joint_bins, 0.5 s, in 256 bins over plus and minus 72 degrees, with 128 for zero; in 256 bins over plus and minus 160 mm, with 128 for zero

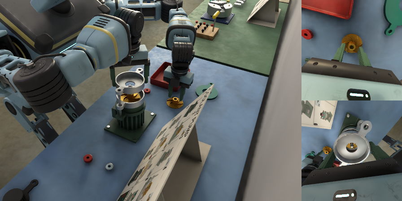R joints 135 18 -84 106 -73 96 139, 414 -24 203, 0 0 -100, -76 -65 0, 99. L joints 124 37 -100 101 92 -82 -26, 516 170 41, -1 -1 -100, 100 2 -1, 40. Torso joints 368. Base. Camera 793 -615 707, -34 68 -65, 88 47 3

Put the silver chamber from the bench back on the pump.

122 129 123 132 121 123 130 207 126 127 127 128 125 130 129 92 128 128 128 128
